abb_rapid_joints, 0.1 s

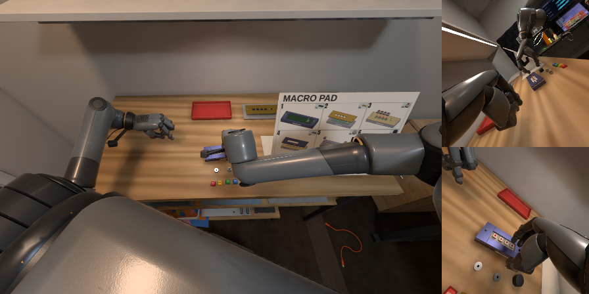R joints 82 28 -102 116 31 -67 101, 438 129 64, 1 0 -100, 91 41 0, 37, tips 17 20 124, 26 73 125, 6 74 125, -13 40 66. L joints -14 31 29 107 102 -87 -71, 420 359 66, 25 -47 -85, -40 75 -53, 0, tips 23 -44 81, 23 -47 124, 6 -44 75, -13 -41 67. Torso joints 631. Head 22 56. Camera 116 27 593, 52 21 -83, 37 -93 0
T_ROB_R: MoveAbsJ [81.6,28.4,-101.8,115.7,30.5,-66.9,100.6], vmax, fine, tool0;
T_ROB_R: g_MoveTo 36.7;
T_ROB_R: Set_thumb [16.6,20.4,123.9];
T_ROB_R: Set_index [25.9,73.3,124.9];
T_ROB_R: Set_middle [5.6,74.0,125.0];
T_ROB_R: Set_ring [-13.1,40.0,66.3];
T_ROB_L: MoveAbsJ [-13.5,31.0,28.8,106.8,102.4,-87.3,-71.0], vmax, fine, tool0;
T_ROB_L: g_MoveTo 0.0;
T_ROB_L: Set_thumb [23.2,-44.1,80.6];
T_ROB_L: Set_index [23.4,-46.8,123.7];
T_ROB_L: Set_middle [5.6,-44.0,74.6];
T_ROB_L: Set_ring [-13.1,-40.6,66.9];
Set_torso [630.7];
Set_head [21.9,56.0];

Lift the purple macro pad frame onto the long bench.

T_ROB_R: MoveAbsJ [82.1,27.8,-102.3,111.9,30.4,-61.4,97.4], vmax, fine, tool0;
T_ROB_R: g_MoveTo 40.7;
T_ROB_R: Set_thumb [16.6,19.4,123.9];
T_ROB_R: Set_index [25.9,74.3,124.9];
T_ROB_R: Set_middle [5.6,74.0,124.0];
T_ROB_R: Set_ring [-13.3,40.0,66.4];
T_ROB_L: MoveAbsJ [-13.5,30.9,28.6,106.4,102.3,-87.3,-71.4], vmax, fine, tool0;
T_ROB_L: Set_thumb [23.4,-43.8,80.6];
T_ROB_L: Set_index [23.7,-46.3,123.5];
T_ROB_L: Set_middle [5.6,-43.6,75.2];
T_ROB_L: Set_ring [-13.2,-40.6,66.8];
Set_torso [633.6];
